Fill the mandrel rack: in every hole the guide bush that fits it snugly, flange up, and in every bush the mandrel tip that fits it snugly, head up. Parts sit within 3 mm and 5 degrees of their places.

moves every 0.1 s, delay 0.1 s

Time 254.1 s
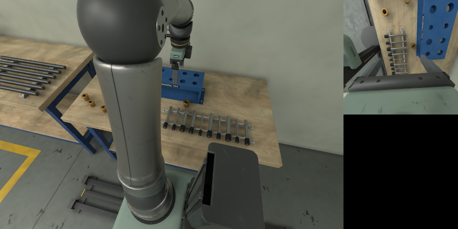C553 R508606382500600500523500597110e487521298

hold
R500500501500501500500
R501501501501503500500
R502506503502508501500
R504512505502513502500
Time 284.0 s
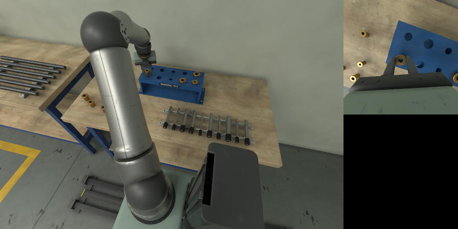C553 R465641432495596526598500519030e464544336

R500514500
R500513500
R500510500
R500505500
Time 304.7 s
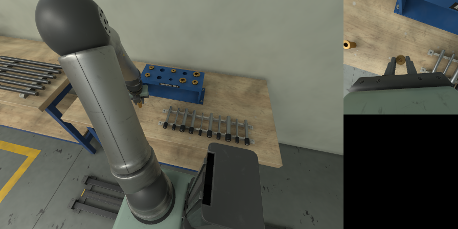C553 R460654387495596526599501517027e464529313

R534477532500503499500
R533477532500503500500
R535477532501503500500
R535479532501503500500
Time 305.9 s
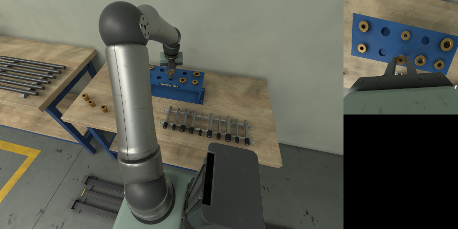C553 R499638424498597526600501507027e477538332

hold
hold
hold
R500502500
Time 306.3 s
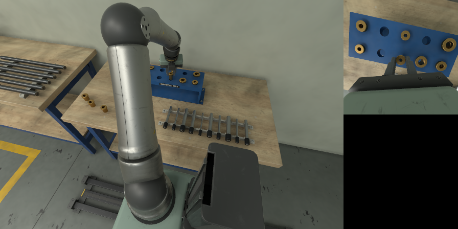C553 R499640424498596526600501506027e477539333

R500504500
R500506500
R500507500
R500511500
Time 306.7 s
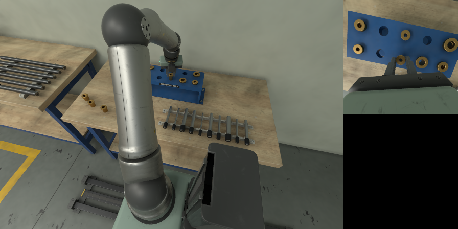C553 R499642424498596526600501506027e477540334

R500514500
R500513500
R500510500
R500506500
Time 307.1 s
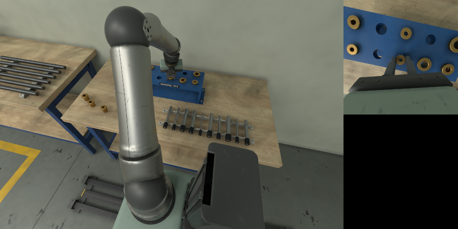C553 R499647424498596526600501507027e477541336

hold
hold
R500501500500500499510
hold
R500501500500500500500
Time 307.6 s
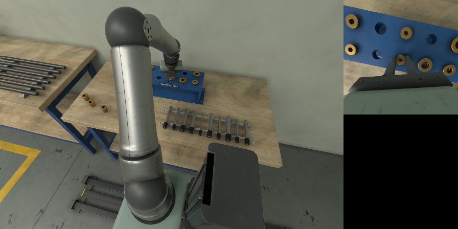C553 R499648424498596526600500507036e477542336

hold
R499496500
R499490500
R494487499
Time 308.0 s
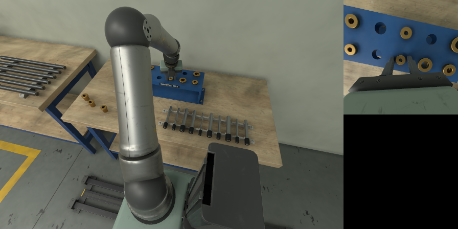C553 R499648424498596526600500507037e477542336

R485489496500499500500
R472494491500498500511
R460498486500498500500
R452501484500497500500
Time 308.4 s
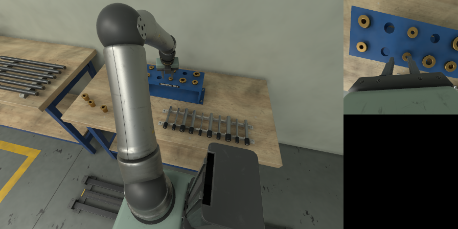C553 R492643422498596526600500508039e474539332

R450505483500497500500
R450508483500497500500
R450510483500496500500
R450511483500496500500
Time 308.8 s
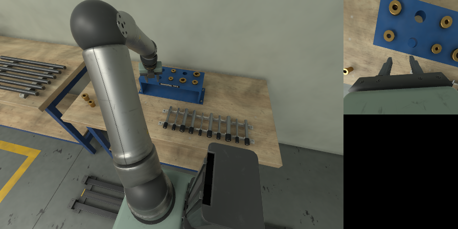C553 R471645414497596526599500512048e465536326

R451513483500497500500
R451514483499497500500
R451514484499497500500
R451514484500497500500
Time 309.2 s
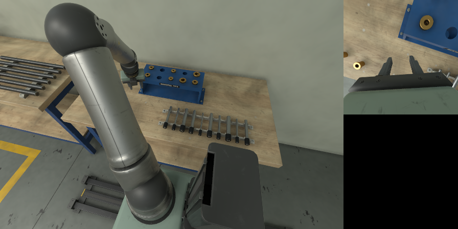C553 R449651407496596526598500517048e455536322

R451514483500497500500
R451513483500497501500
R451514483500497501500
R451514484500497500500
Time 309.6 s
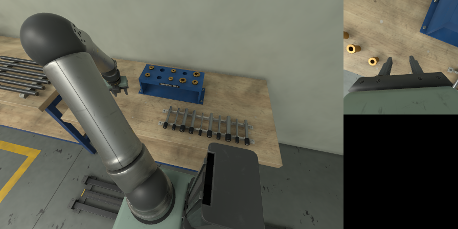C553 R427657399494596526598500522048e445539319

R451514484500497500500
R458513486500497500500
R470513489500498500500
R482515494
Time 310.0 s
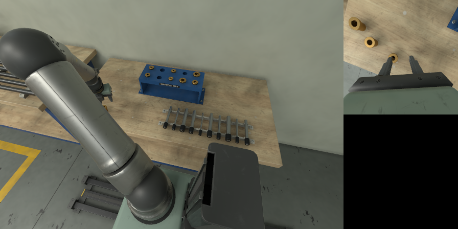C553 R407663392493597525597500526048e433544316

R492516498500499501500
R498513500
hold
hold
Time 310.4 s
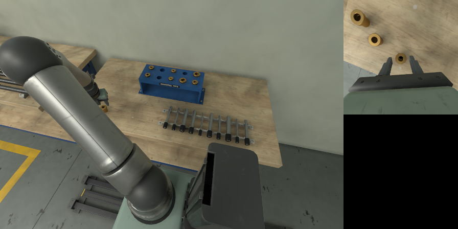C553 R402669391492597525596500527048e430548317

hold
R500507500
R500512499
R500510499
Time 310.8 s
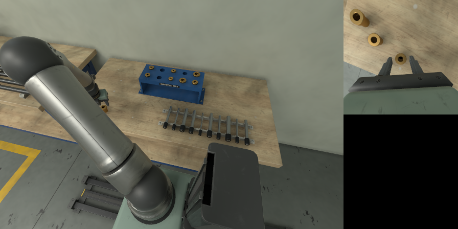C553 R402671391492596525596501527048e430548318

R500505500
hold
hold
R500500500500500500460
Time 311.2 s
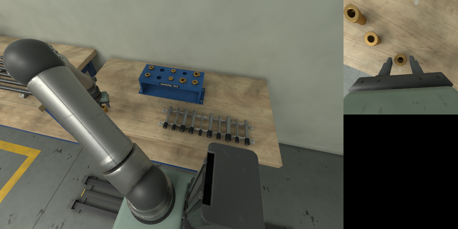C553 R402674391492597525596501527048e429550319

R500500500500500500460
R500500500500500500461
hold
R500499500
R500493500
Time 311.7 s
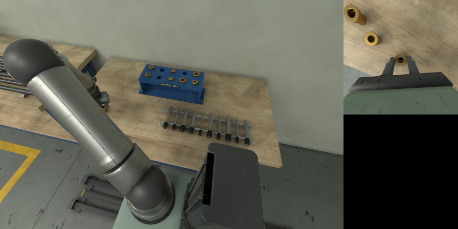C553 R402674391492597525596501527035e429550319

R502486501
R511482504500501500500
R522481508
R535479514500502500500
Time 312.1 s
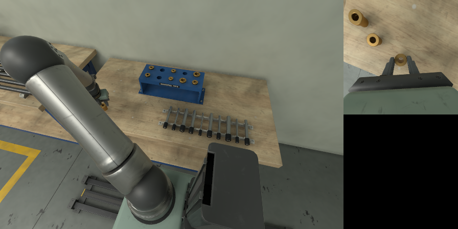C553 R404669391492597525596501527035e431547318

R543477517500503500500
R546476518500503500500
R546476518500503500500
R546476518500503499500
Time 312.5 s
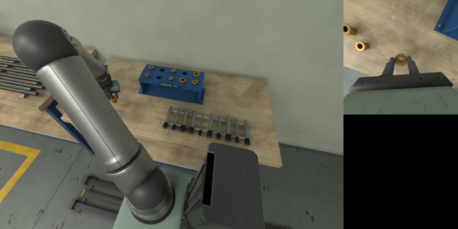C553 R421659398493597525597501523035e442541319

R546476518500503499500
R546475518500503500500
R546475518500503500500
R546476518500503500500
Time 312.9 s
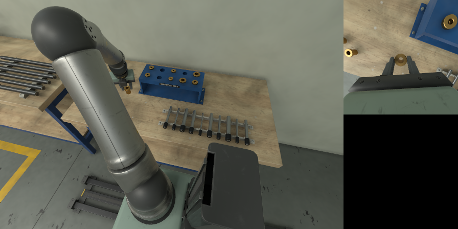C553 R442648406495597525598500519035e453536320

R546477518
R547479518500502500500e516499506
R548482519500503500500
R549488520500504500500
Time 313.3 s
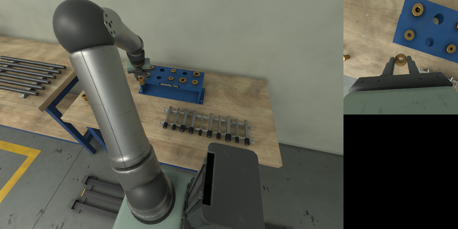C553 R462638414495597525599501516035e462534322

R550493520500504500500
R550495520501503500500
R551495520501503500500
R551497520500503500500
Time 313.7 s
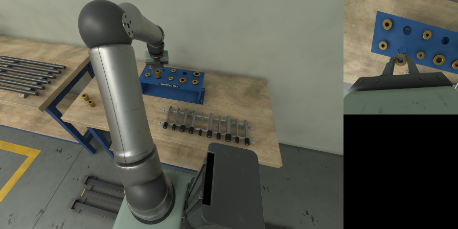C553 R484634423497597526599501510035e470537329

R550500520500503499500
R551502520500503499500
R549504519501503500500
R541505515501503500500
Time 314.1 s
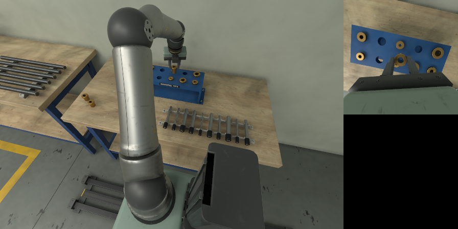C553 R507634432498597525600500506035e479543338

R530506511
R516510506
R505513502
R500507500
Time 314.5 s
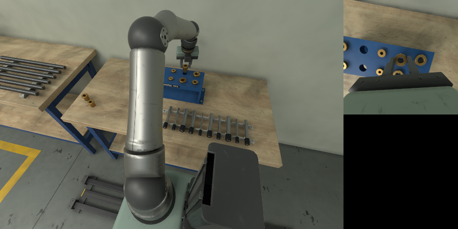C553 R520638437499597526600500503035e486550344

R499502500
hold
hold
R500501500
R499502500
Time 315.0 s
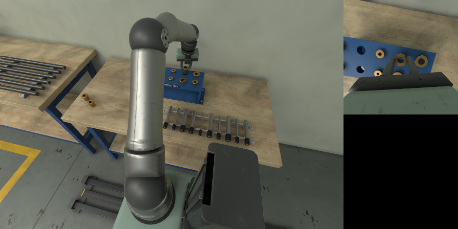C553 R520640437499596526600500503035e487550345

R499505500
R500507500
R500511500
R500514500
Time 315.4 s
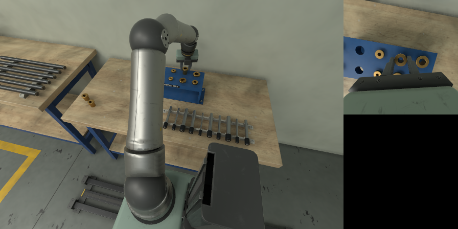C553 R520642438499596526600500503035e487551346

R500513500
R500510500
R500506500
hold
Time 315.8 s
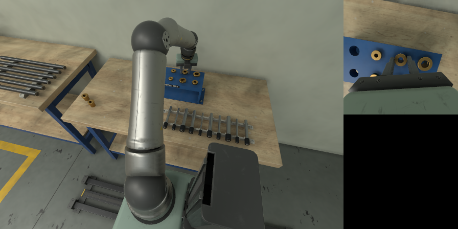C553 R520648438499596526600500503035e487553347

hold
R500501500500501500510
hold
hold
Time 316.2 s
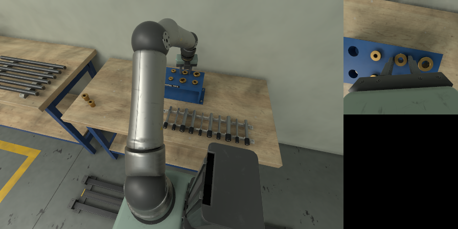C553 R520648438499596526600500502045e487553347

R500500500
R500496500
R500489500
R493487499500499500500
R482490496500498501500
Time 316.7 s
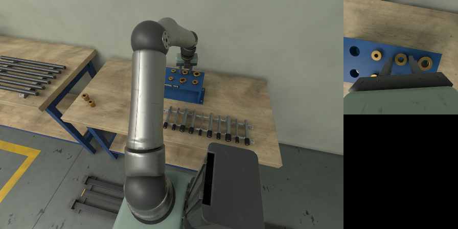C553 R520646437499596526600500502045e487552347

R469493492500497500504
R457494488500497500500
R448496487500496500500
R446498486500496500500
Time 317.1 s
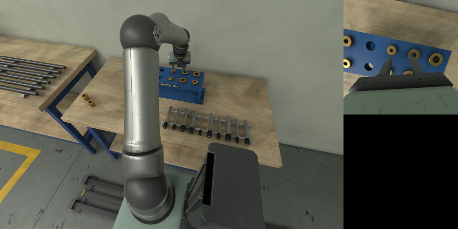C553 R507643434498596526600501506049e481547342

R446499486499496500500
R446500486499496500500
R446501487500496500500
R446502486500495500500
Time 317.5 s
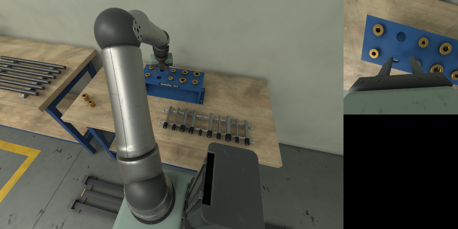C553 R483642428496597526599500513049e470542335

R446503486500495500500
R447504486500496500500
R446505486500496500500
R447508486500496500500
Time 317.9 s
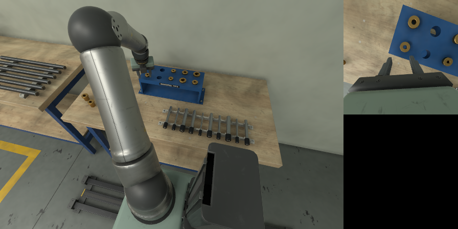C553 R460643422495596526598500519049e460539329

R447511487500496500500
R447513487500496500500
R448514487500495500500
R448515487500495500500
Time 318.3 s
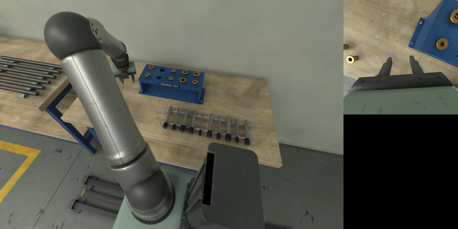C553 R436648416494596526597500525049e450541326

R448515487500496500500
R448515487500496501500
R449515486500496501500e473514494
R449515487500496500500
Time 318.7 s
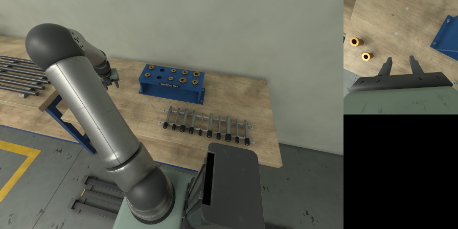C553 R413654410492596525595500532049e440546324

R448515486500496500500
R449515487500496500500
R454515488500496500500
R465515491500497500500
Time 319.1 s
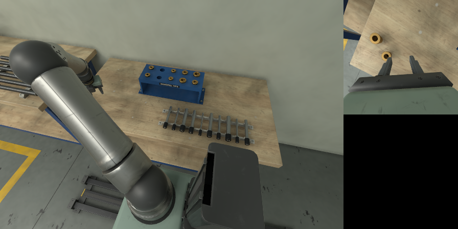C553 R391661404490597524593500537049e427553321

R479515495
R491516498
R498513499
R500506500
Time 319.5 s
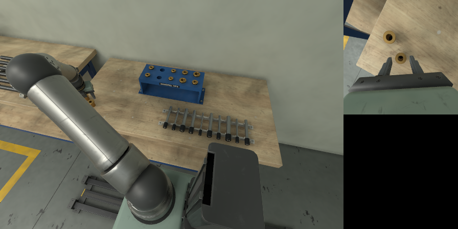C553 R380668401490597524592500540049e421560321

hold
hold
hold
R501506500
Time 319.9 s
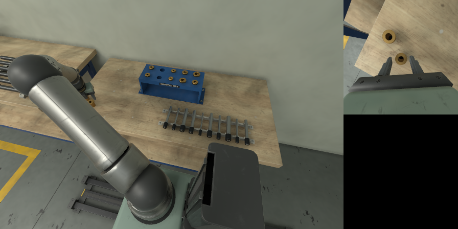C553 R380669401490597524592500540049e421560322

R501512500
R501511500
R500505500
R500502500
